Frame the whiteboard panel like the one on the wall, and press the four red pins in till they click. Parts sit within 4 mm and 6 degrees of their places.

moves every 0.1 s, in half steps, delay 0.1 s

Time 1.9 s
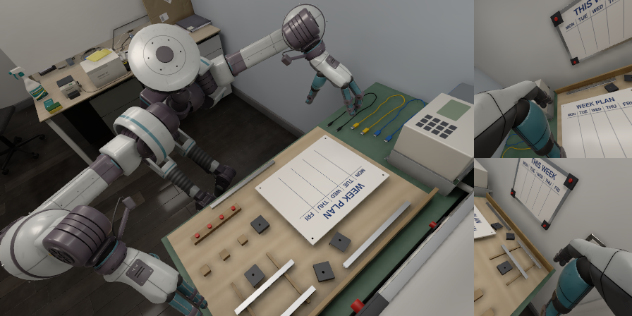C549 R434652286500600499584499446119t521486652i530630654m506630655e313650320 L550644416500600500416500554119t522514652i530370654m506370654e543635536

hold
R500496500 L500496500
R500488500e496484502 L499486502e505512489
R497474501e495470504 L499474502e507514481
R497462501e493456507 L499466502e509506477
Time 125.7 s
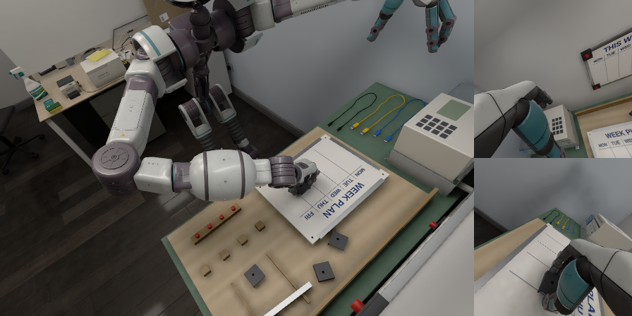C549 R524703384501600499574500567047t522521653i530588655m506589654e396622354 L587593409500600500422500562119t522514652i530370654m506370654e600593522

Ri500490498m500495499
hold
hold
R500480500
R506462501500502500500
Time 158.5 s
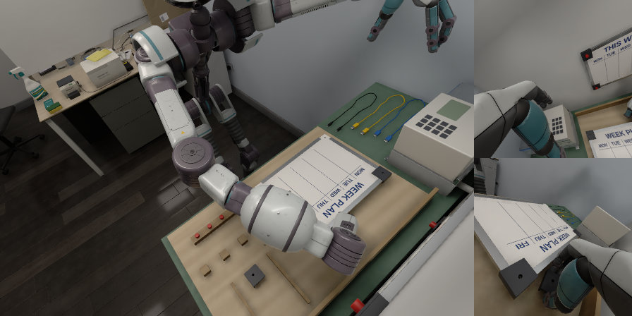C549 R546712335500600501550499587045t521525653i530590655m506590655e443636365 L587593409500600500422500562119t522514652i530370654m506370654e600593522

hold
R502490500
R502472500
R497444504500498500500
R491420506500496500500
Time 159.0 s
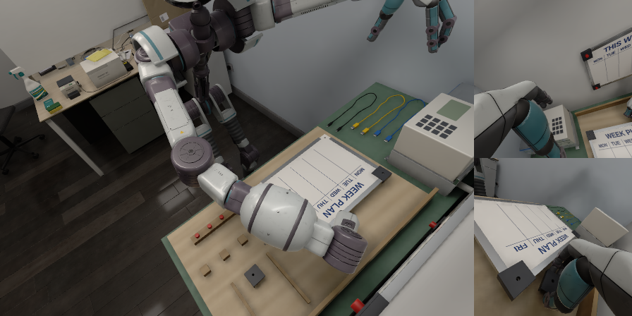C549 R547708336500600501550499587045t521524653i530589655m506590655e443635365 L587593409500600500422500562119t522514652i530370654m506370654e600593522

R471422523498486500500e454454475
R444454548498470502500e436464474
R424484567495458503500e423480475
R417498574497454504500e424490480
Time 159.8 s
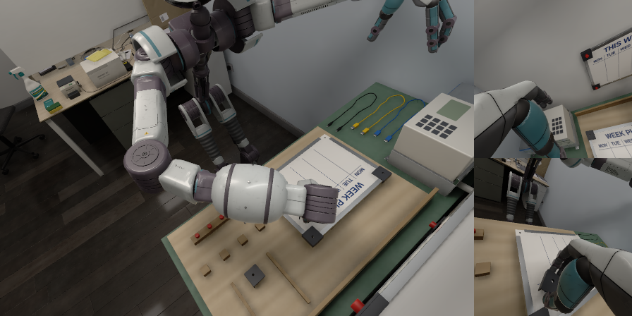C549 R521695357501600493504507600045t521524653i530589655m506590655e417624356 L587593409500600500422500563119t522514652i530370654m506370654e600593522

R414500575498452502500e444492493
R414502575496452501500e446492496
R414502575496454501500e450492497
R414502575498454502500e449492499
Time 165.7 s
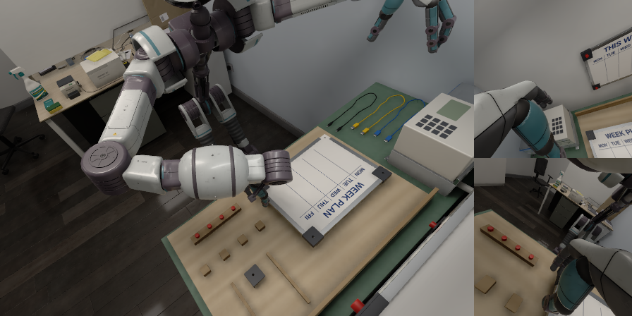C549 R483695367506599491435511575057t521519653i530597655m506597655e391619354 L587593409500600500422500562119t522514652i530370654m506370654e600593522

R488502394501500504500e515498499
R488504392501500504500e518498499
R488504392501500504500e522500500
R488504392501500504500e531502500
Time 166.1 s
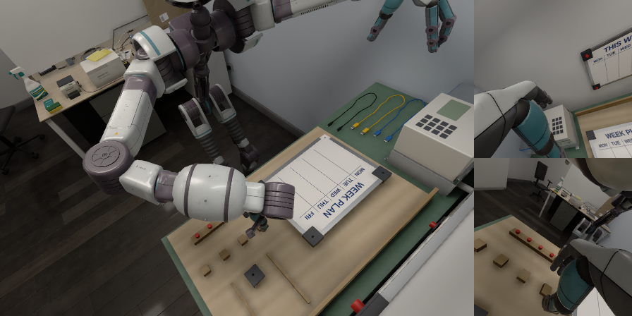C549 R480696345503600495435506575057t521519653i530597655m506597655e393619354 L587593410501600500422501562119t522514652i530370654m506370654e600593522

R488504392502500502500e539502499
R488504392502500502500e547502501
R487502398501500504500e553504502
R491502419e551504501
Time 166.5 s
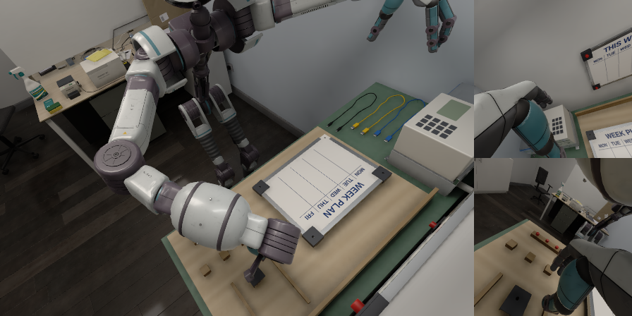C549 R478696323501600499435502576057t521519653i530597655m506597655e401620354 L587593409501600500422500562119t522514652i530370654m506370654e600593522

R495502442499500504500
R496500467
R499502485
hold
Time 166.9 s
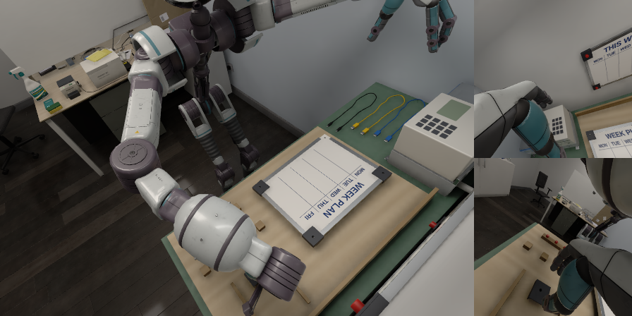C549 R476696310499600501435498576058t521519653i530597655m506597655e410621355 L587593409500600500422500562119t522514652i530370654m506370654e600593522

hold
hold
R500524498
R500548498500502500500
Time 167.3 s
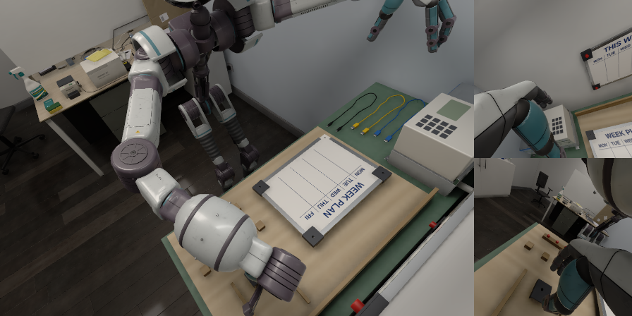C549 R476696310498600500435499576058t521519653i530597655m506597655e410621355 L587593409500600500422500562119t522514652i530370654m506370654e600593522

R502564500
R502560498498502500500e511526504
R502548500e510518502
R500532500e508512501
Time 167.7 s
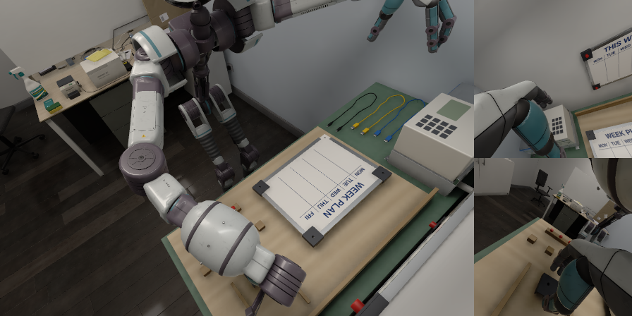C549 R477708310499600500436499577058t521519653i530597655m506597655e412627356 L587593409500600500422500562119t522514652i530370654m506370654e600593522

R500516502
hold
hold
hold
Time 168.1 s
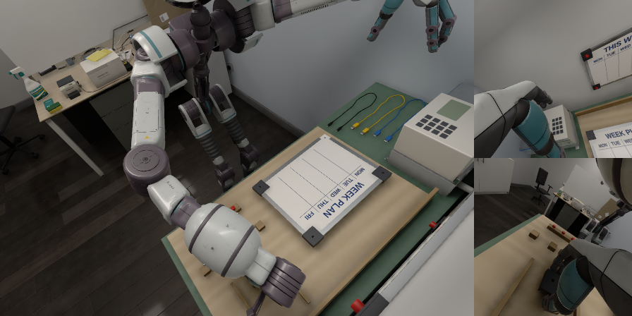C549 R477712310499600500436500577058t521519653i530597655m506597655e413628356 L587593409500600500422500562119t522514652i530370654m506370654e600593522

Rt500503500i500498500m500497500
Rt500506500i500495500m500494500
hold
Rt500505500i500495500m500494500
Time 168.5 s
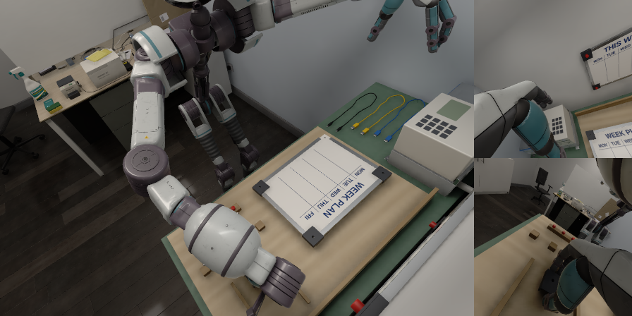C549 R477712310499600499436500577051t521522653i530594655m506593655e413628356 L587593409500600500422500562119t522514652i530370654m506370654e600593522

Rt500499500i500495500m500498500
Rt500499500i500495500
Rt500504499i500499500m500498499
Rt501512498i500497499m500496498
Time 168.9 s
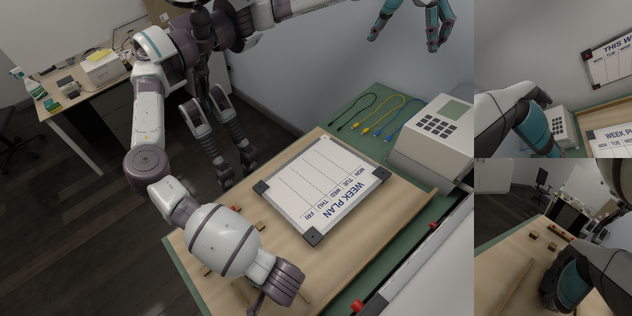C549 R477712310499600499436500577048t521522654i530589655m506591655e413628356 L587593409500600500422500562119t522514652i530370654m506370654e600593522

Rt501517497i500494498m500495498
Ri500492499
Ri500492499m500494499
hold
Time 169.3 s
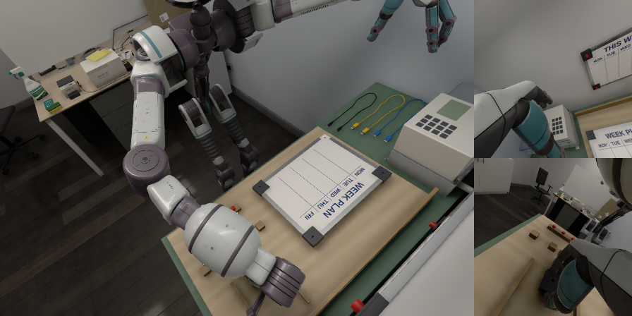C549 R477712310499600499436500577045t521525653i530590655m506590654e413628356 L587593409500600500422500562119t522514652i530370654m506370654e600593522

hold
R500480498
R502456500
R506426509500504500500
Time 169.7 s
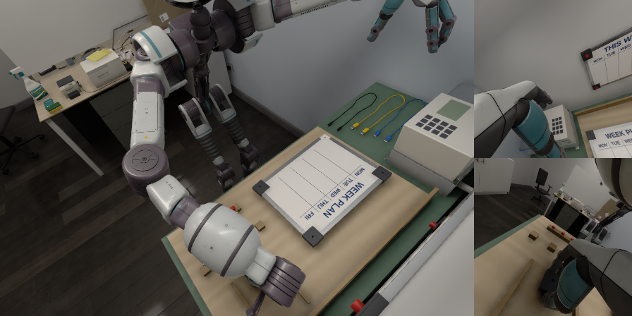C549 R477710309499600499436500577045t521525653i530590655m505590655e413628356 L587593409500600500422500562119t522514652i530370654m506370654e600594522

R514416525500508500500e479460494
R533438553500518498500e478470496
R549472583500528498500e478490498
R559496599500532500500e482506499
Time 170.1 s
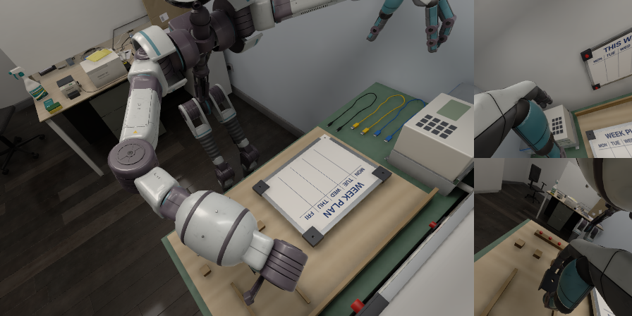C549 R481696317500600498443501582045t521525653i530590655m505590655e408621355 L587593410500600500422500562119t522514652i530370654m506370654e600593522

R563502599498534500500e486508499
R563502599498534498500e488508500
R562498601501534496500e490506500
R560502603501534496500e496508499
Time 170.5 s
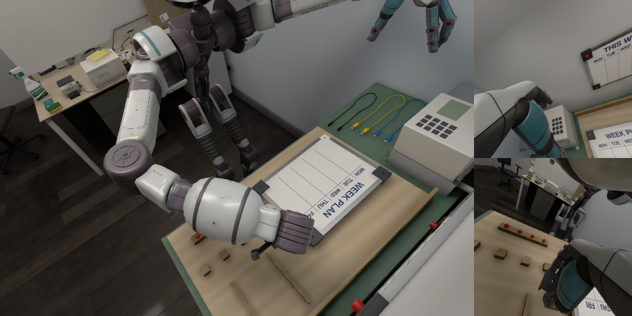C549 R494695338500600495464504593045t521525653i530590655m505590655e405621354 L587593409500600500422500562119t522514652i530370654m506370654e600593522

R560502601500534498500e496510501
R560502601500532498500e502508500
R562502601500532498500e506508501
R562502601498534498500e508506501
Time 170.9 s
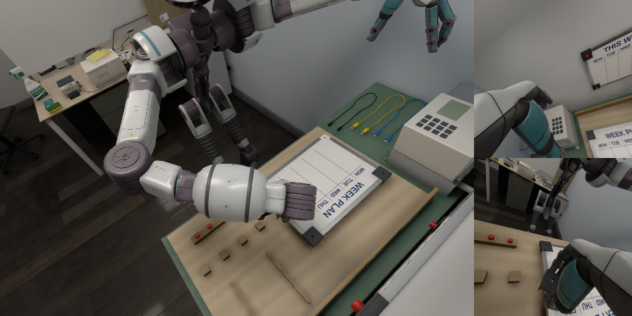C549 R505695359499600493487507599045t521525653i530590655m505590655e405622354 L587593409500600500422500562119t522514652i530370654m506370654e600593522

R562500601498534498500e516504501
R560502601500534498500e518504501
R560502601500532498500e524504503
R563500599498532498500e530500504
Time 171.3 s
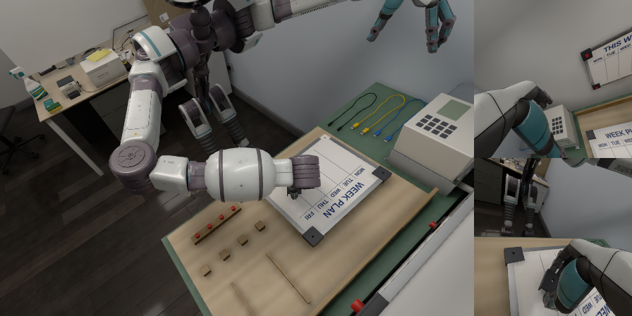C549 R517695380498600492511509599045t521525653i530590655m505590655e408623355 L587593410500600500422500562119t522514652i530370654m506370654e600594522

R562502601498532498500e536498505
R562502601498534498500e540496506
R562502601498534498500e548492507
R562502601498532498500e555490508
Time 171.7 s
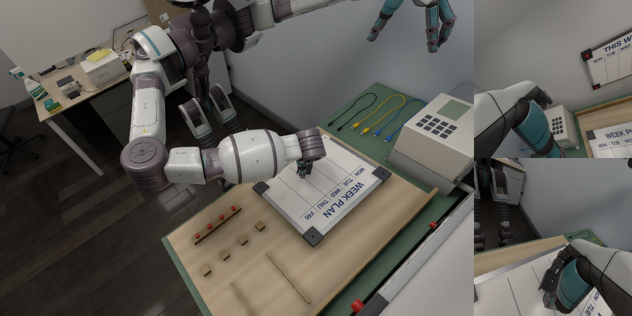C549 R530695400497599490534511593045t521525653i530590655m505590655e416622356 L587593409500600500422500562119t522514652i530370654m506370654e600593522

R562502601500532500500e561486512
R562500601500532500500e568480517
R562500601498532500500e574476520
R563500599498532500500e579474525
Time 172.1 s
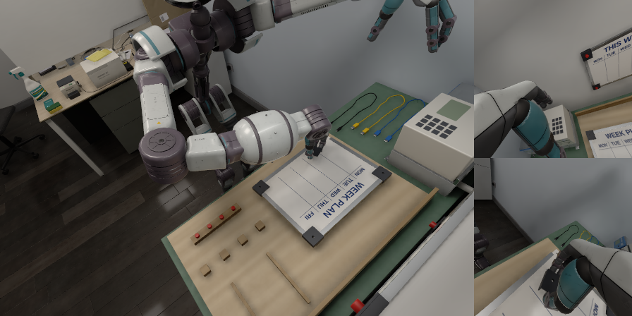C549 R542695421494599489554512583045t521525653i530590655m505590655e429618358 L587593409500600500422500562119t522514652i530370654m506370654e600593522

R560504601498534500500e584474530
R563500599498534498500e587470537
R557508596498530500500e584478538
R541522565500520498500e561496530
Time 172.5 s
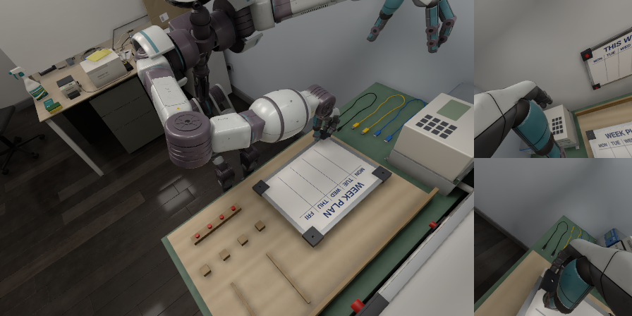C549 R554696442491599490573514567045t521525653i530590655m505590655e447612364 L587593409500600500422500562119t522514652i530370654m506370654e600593522

R519538530500510498500
R505534507
R500518502
hold
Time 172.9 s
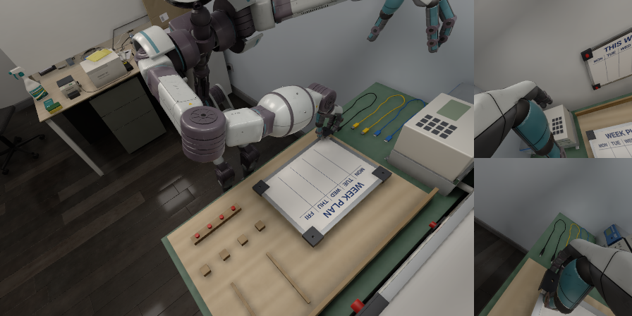C549 R558701448490599490577514562045t521525653i530590655m505590655e456613369 L587593410500600500422500562119t522514652i530370654m506370654e600594522

hold
hold
R502500500
hold
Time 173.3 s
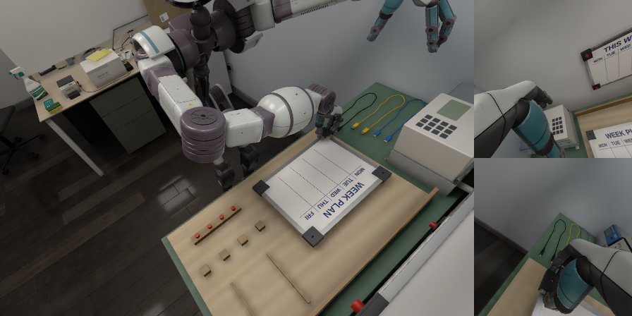C549 R558702449491599490577513562045t521525653i530590655m505590655e455613369 L587593410500600500422500562119t522514652i530370654m506370654e600594522

hold
R501512496500498500500
R500520492500496500500
R500518490
